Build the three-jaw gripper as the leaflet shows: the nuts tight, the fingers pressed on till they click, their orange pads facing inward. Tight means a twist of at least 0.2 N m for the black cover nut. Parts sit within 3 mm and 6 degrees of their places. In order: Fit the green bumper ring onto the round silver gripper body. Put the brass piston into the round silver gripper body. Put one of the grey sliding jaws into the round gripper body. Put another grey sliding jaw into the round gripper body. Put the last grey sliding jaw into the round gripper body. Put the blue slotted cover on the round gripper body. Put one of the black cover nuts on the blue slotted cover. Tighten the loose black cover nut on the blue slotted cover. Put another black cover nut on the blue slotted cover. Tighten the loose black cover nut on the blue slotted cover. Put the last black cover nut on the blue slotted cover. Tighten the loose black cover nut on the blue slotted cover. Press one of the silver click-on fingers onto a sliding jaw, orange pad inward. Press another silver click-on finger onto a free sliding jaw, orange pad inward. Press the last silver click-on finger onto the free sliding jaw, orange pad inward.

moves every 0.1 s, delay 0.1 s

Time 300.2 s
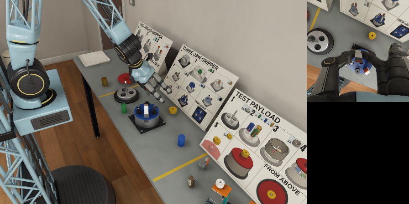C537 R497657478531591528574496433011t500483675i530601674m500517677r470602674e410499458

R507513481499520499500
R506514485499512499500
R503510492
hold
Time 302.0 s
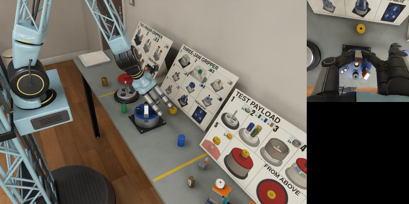C537 R502668472539590519554494416011t500483675i530601674m500517677r470602674e421504465

hold
R500500499
R500497499
R500495500
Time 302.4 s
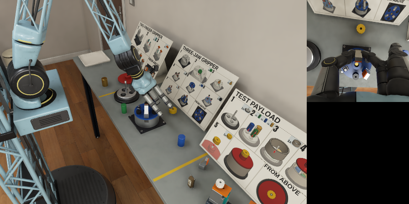C537 R502668472539590519554494416011t500483675i530601674m500517677r470602674e421504465

R500493500
R500495500
hold
hold
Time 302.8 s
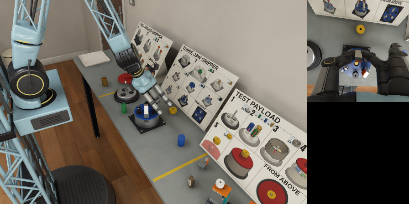C537 R502666472539590519554494416011t500483675i530601674m500517677r470602674e419503463

hold
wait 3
R501502501
R502505501500501500500
R502508501
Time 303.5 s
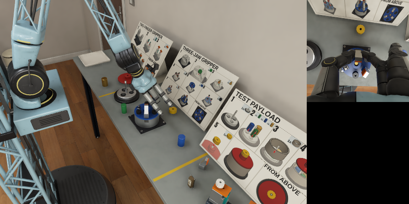C537 R503666472539590519554494416011t500483675i530601674m500517677r470602674e420503463

R501507500
R500504499
hold
hold
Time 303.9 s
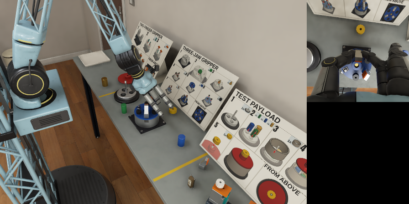C537 R503668473539590518553494415011t500483675i530601674m500517677r470602674e422504465

R500500499
R500497499
R500495499
R500493500
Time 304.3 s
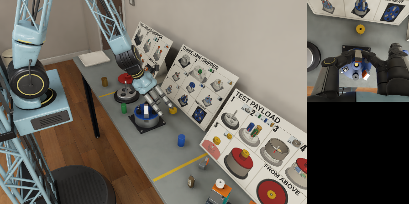C537 R503668472539590518553494415011t500483675i530601674m500517677r470602674e421504464

R500495500
R500498501
hold
hold
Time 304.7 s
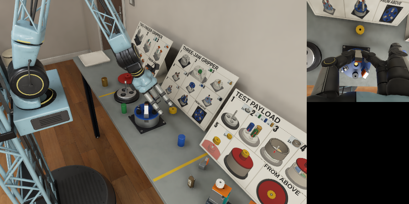C537 R503666472539590518553494415011t500483675i530601674m500517677r470602674e420503463

hold
hold
hold
R498502498
R497505497
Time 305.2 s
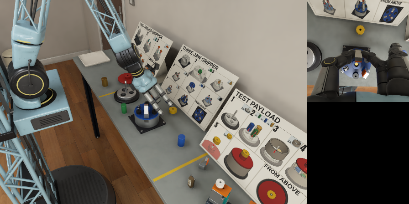C537 R503666473539590518553494415011t500483675i530601674m500517677r470602674e419503463

R497508498
R499508500
R500505500
R501502500
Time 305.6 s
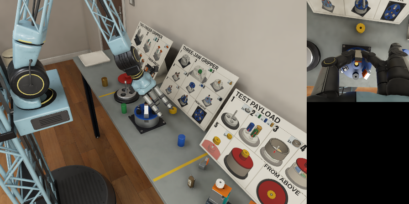C537 R502669472539590518553494415011t500483675i530601674m500517677r470602674e422504465

R500500500
R499500502
R498499501
R498499499
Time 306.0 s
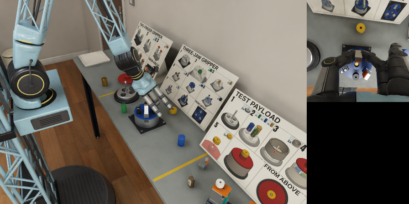C537 R502669472539590518553494415011t500483675i530601674m500517677r470602674e422504465

hold
R499500499501500501500
R500500499
R500500498
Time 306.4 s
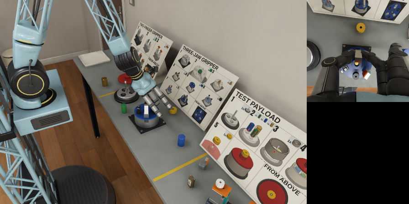C537 R502669472538590519553495415011t500483675i530601674m500517677r470602674e422504465

R501500499
R501500500
hold
R499500501
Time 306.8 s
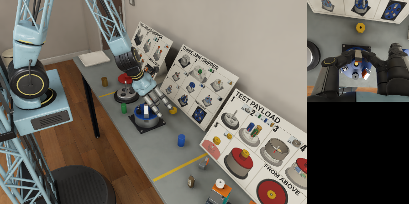C537 R502669472538590519553495415011t500483675i530601674m500517677r470602674e422504464

hold
hold
hold
R500502500
R500504500
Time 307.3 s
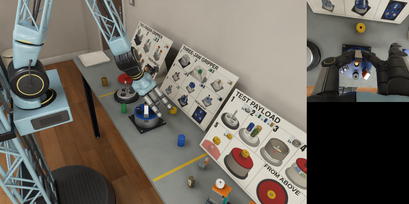C537 R502669472538590519553495415011t500483675i530601674m500517677r470602674e422504465

R500505500
R500505500t500526487m500456472
R500505500
R500505500
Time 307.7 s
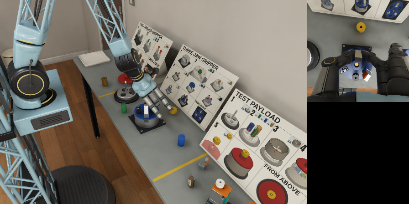C537 R502671472538590519553495415011t500483675i530601674m500517677r470602674e424505466

R499505500
hold
hold
R499501500
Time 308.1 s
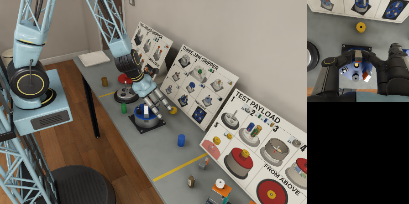C537 R502671472539590519553495415010t500483675i530601674m500517677r470602674e425505467

R500498500
R500498500
R500498500
hold
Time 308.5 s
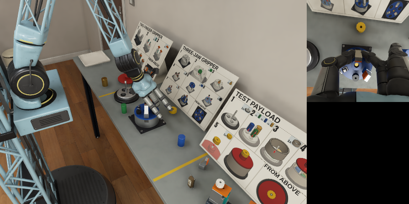C537 R502671472538590519553495415011t500483675i530601674m500517677r470602674e424505466

hold
R499499500
R499500500t500520492i500505497m500465481r500505497
Rt500507497i500502499m500487495r500502499
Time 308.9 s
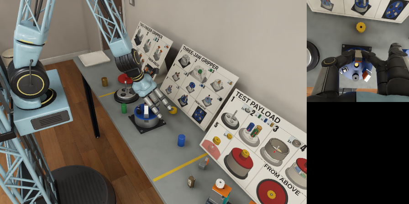C537 R502671472538590519553495415011t500483675i530601674m500517677r470602674e424505466

Rt500499500i500501500m500500501r500501500
Ri500499500m500501500r500499500
hold
Rt500500499i500498502m500500499r500498502
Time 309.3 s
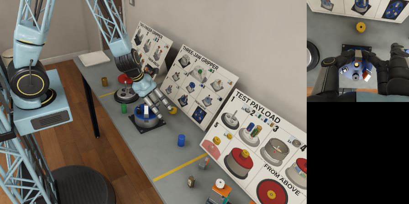C537 R502671472538590519553495415015t500481675i530601674m500519678r470602674e424505466

Rt500497500i500501500m500502500r500501500
Rt500493500i500509495m500505500r500508495
Rt500492501i500514490m500506500r500514491
Rt500495500i500517487m500504500r500517487
